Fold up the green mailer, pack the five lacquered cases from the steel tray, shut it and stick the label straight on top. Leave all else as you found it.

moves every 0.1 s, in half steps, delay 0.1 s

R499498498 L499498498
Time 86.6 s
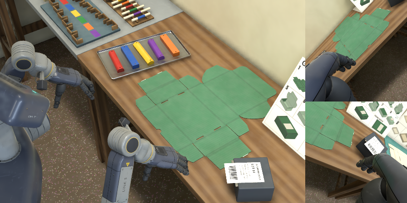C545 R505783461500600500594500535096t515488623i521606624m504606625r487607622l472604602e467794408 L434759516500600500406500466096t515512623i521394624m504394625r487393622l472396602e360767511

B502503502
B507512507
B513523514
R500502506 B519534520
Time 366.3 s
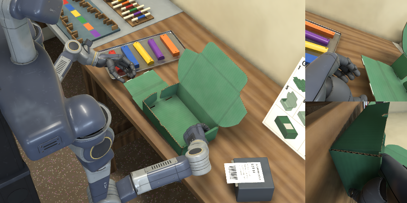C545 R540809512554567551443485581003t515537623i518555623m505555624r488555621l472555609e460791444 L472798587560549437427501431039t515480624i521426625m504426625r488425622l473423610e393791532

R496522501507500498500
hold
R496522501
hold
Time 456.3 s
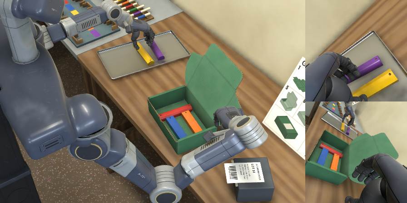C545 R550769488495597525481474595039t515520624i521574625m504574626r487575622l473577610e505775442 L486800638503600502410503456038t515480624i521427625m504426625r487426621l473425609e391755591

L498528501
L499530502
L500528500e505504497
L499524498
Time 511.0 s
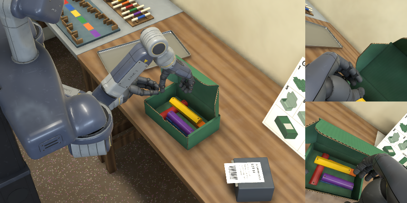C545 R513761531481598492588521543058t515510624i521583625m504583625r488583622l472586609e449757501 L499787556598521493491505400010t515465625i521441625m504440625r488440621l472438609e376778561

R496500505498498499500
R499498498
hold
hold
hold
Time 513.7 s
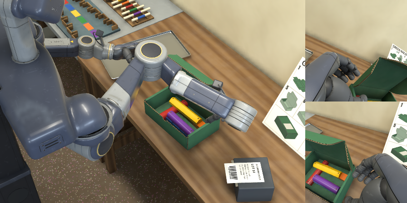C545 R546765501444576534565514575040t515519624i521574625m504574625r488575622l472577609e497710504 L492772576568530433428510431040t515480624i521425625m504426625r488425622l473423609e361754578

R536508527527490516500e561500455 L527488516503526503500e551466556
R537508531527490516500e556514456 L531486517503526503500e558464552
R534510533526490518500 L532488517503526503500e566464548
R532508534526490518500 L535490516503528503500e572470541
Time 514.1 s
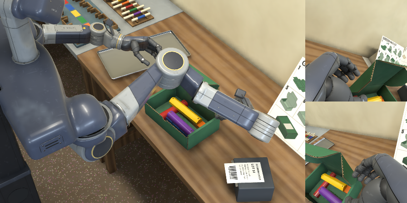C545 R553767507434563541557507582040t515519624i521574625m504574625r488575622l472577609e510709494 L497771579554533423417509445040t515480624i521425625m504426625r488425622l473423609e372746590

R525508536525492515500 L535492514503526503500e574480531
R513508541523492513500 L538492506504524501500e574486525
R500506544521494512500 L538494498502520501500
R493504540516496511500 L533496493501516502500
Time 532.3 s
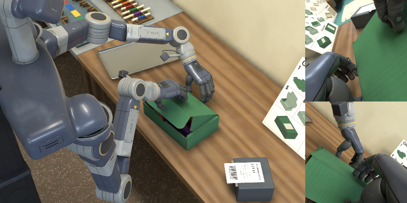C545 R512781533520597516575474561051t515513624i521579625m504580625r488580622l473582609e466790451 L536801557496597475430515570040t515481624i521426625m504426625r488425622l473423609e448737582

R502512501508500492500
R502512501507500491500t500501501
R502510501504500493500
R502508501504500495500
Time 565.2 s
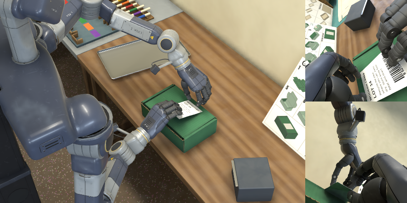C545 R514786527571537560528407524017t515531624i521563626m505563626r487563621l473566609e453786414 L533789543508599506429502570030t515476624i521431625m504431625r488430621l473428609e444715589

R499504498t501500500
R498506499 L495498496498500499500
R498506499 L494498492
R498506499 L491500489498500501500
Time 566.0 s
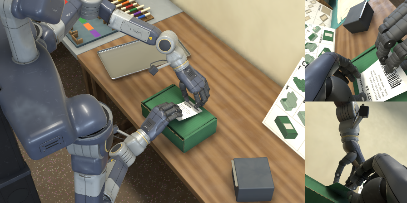C545 R514788527571537560528407524018t515530624i521563626m505563626r487563621l473566609e453786414 L531789540507600503429503570030t515476624i521431625m504431625r488430621l473428609e443715589

L491500489495500503500
L490506491
Rt500501500 L490510493
L493514494
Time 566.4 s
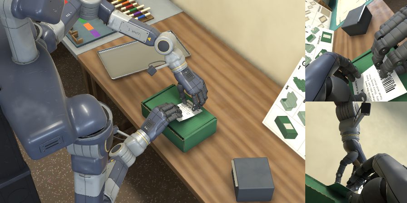C545 R514788527571537560528407524018t515530624i521563626m505563626r487563621l473566609e453786414 L529790538505600500429504570030t515476624i521431625m504431625r488430621l473428609e443716590

L497516495
L497516497
L498514499
L498512499
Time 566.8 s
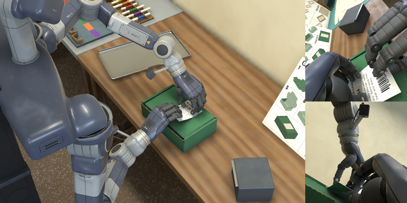C545 R514788527571537560528407524017t515530624i521563626m505563626r487563621l473566609e453786414 L528793537505600500429503570030t515476624i521431625m504431625r488430621l473428609e443717590

Rt499501500 L496514499
Rt499502500 Li500499500
hold
Rt499503499 L498514499
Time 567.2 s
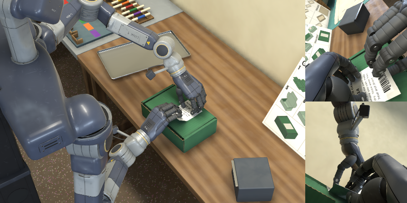C545 R514788527571537560528407524019t515528625i521563626m505563626r487563621l473566609e453786414 L528793537505600500429503570030t515476624i521431625m504431625r488430621l473428609e443717590

Rt499503499
hold
hold
Rt501500500
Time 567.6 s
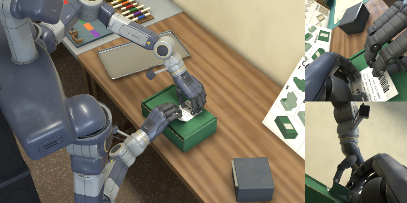C545 R514788527571536560528407524017t515530624i521563626m505563626r487563621l473566609e453787414 L528793537505600501429503570030t515476624i521430625m504431625r488430621l473428609e443717589

hold
hold
R500500500 Lt500500501
R502500501
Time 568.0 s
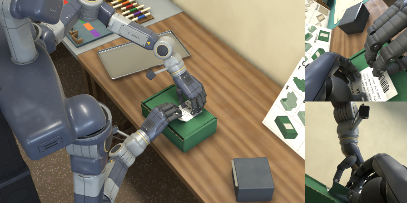C545 R514788527571537560528407524017t515531624i521563626m505563626r487563621l473566609e453786414 L528793537505600501429503570030t515476624i521430625m504431625r488430621l473428609e443717589

hold
hold
R500500500
hold
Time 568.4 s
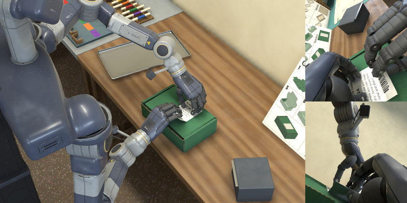C545 R514788527571537560528407524017t515531624i521563626m505563626r487563621l473566609e453787414 L528793537505600501429503570030t515476625i521430625m504431625r488430621l473428609e443717589

hold
R500498500t500497500i500504500m499503500r500504500l500503500
R502494501t500496500m499504500l500504500 Lt500499500
R504492501t500494500i500506500m500506500r500506500l500506500
R504494501t500497500i500503500m500503500r500503500l500503500
R502494501t500494500i500506500m500505500r500505500l500505500
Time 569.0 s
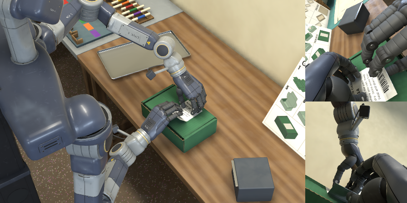C545 R514787528571537560528407524025t515527624i521567626m504567626r487568621l473570609e453787414 L528793537505600501429503570030t515476624i521430625m504431625r488430621l473428609e443717589

R500494500m500504500
R499496498
hold
R497500497
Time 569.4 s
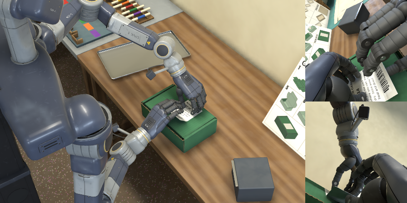C545 R514786528571537560528407524035t515522624i521572626m504572626r487572622l473574609e453787414 L528793537505600501429503570030t515475624i521430625m504431625r488430621l473428609e443717589

R497500497 Lt499500501
R497500495
R495500495
R495502496
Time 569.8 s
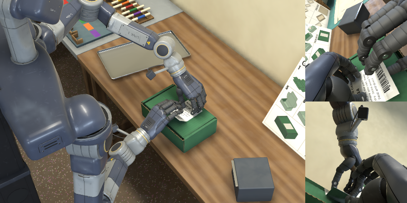C545 R514786527571537560528407524036t515521624i521573626m504572626r487572622l473574609e453786414 L528793537505600501429503570030t515476625i521430625m504431625r488430621l473428609e443717589

R496500499
R497500497
R497500497 Lt500500499
hold
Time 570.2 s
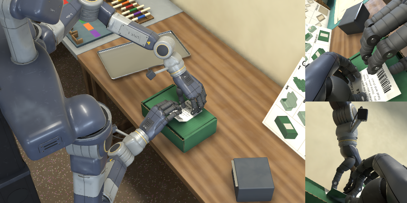C545 R513786527571537560528407524036t515521624i521573626m504572626r487573622l473574609e453786413 L528793537505600501429503570030t515476625i521430625m504431625r488430621l473428609e444717589

hold
hold
hold
R497500497 Lt500494499i500503499m500502499
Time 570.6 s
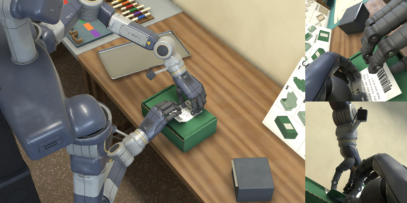C545 R513787527571537560528407524036t515521624i521573626m504572626r487573622l473574609e453786413 L528793537505600501429503570030t515476624i521430625m504431625r488430621l473428609e443717589

R495500495 Lt501488498i500506499m500503499
R494498492 Lt501484497i500508499m500504499
R492498492
R490500491 Lt501491498i500502499m500501500
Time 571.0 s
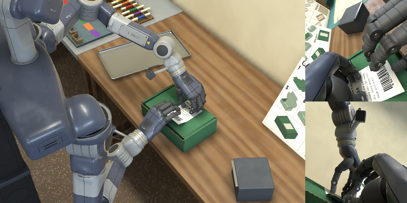C545 R511786526571537560528407524036t515521624i521573626m504572626r487573622l473574609e453786412 L528793537505600501429503570021t515471623i521435624m504433624r488430621l473428609e443717589

R488500490 Lt500502500i500499500m500499500
R486498490 Lt499507502i500496501m500497501
R486498490 Lt499509502i500495501
R488498490 Lt499509503i500495502
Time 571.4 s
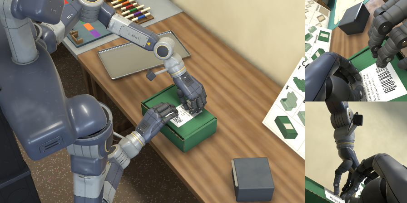C545 R510786524571537560528407524036t515521624i521573626m504572626r487573622l473574609e453785409 L528794537505600500429504570010t516462621i521438623m504435624r488430621l473428609e443718590

R488496490 Lt499509503i500495502m500497501
R490496491 Lt500509503
R490498491 Lt500509502i500495501
R491498493 Lt500509502
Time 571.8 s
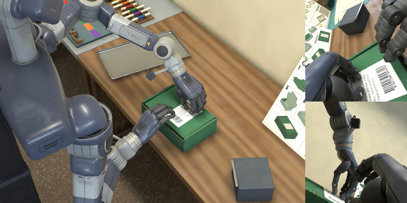C545 R507786522571537560528407524036t515521624i521573626m504572626r487573622l473574609e452784407 L528794537505600500429504570015t515465622i521437624m504433625r488430621l473428609e443718590

R495496496
hold
R498500499
hold
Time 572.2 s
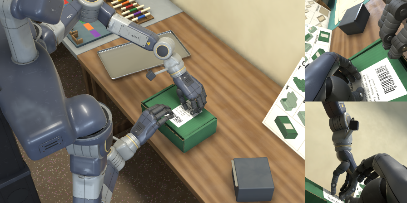C545 R506785521571537560528407524036t515521624i521573626m504572626r487573622l473574609e452783406 L528794537505600500429504570017t516466622i521435624m504432625r488430621l473428609e443718590

Lt499509503
Li500497501m500499501
R498496491500502500500 L495506503i500496501m500498501
R497492481498504501500t500497500i500502500m500503500r500503500l500503500 L495502503t500512502i500496500m500497500r500498500l500498500
R497486468496506505500 L495496503t500513502i500495500m500496500r500496500l500497500
R497480460496508505500t500497500i500503500m500503500r500503500l500503500 L496490501t500513501i500496500m500496500l500497500
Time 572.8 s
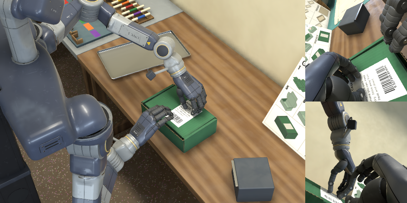C545 R506785519571537559529407524037t515521624i521573626m504573626r487573622l473575609e452782404 L528793537505600500429504570022t515468623i521431625m504430625r488430621l473427609e443718590

R498476454496510505500t500496500i499504500m500503500r500504500l500504500 L493488496t499510500
R504474449496512507500m500503500 L488490490500500500500t500503500m500499500
R508474448496512507500t500495500i500505500m500505500r500505500l500505500 L483492487
R512474451496510507500t500497500i500503500m500503500r500503500l500503500 L480494484
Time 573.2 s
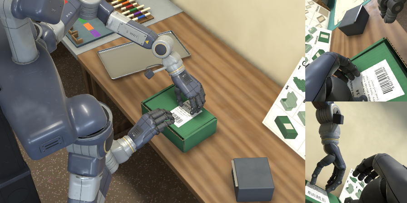C545 R506779507574544552536410524047t515516624i521578626m504578626r487578622l473580609e448778397 L526791536505600500429503570039t515481624i521427625m504427625r488426621l473425609e442716590

R511474453496510507500t500495500i500505500m500505500r500505500l500505500 L478496483501500502500t500499500
R514474452496512507500t500497500i500503500m500503500r500503500l500503500 L478500483
R516476450494510507500t500494500i500505500m500506500r500506500l500505500e469472477 L480498482
R518476451495510505500t500497500i500503500m500503500r500503500l500502500e469470479 L480498484
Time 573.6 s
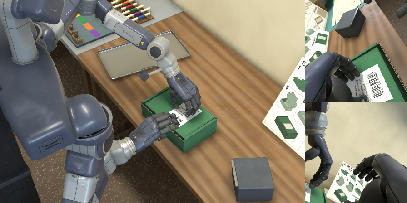C545 R509775498575549545542413524055t515512624i521582626m504582626r487583622l473585610e443771391 L522791533504600501429502570038t515480624i521427625m504427625r488426621l473425609e442712590

R518474451496512505500t500494500i500506500m500506500r500506500l500505499 L479500486
R519476454496510507500t500497500i500503500m500503500r500503500l500502499 L481500486
R520478458496510505500t500494500i500506500m500506500r500506500l500505498 L483500487
R519480462497508503500 L487500488
